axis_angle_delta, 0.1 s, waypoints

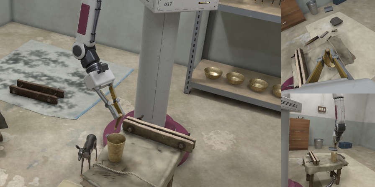R 438 -354 528, 68 31 -67, 41 -91 0, 14. Camera 1716 -855 1406, -79 36 -50, 37 92 9

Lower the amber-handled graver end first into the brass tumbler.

position: 0.0 0.1 -4.6; rotation: -0.53 0.51 0.68 0.7; gripper: 0.0
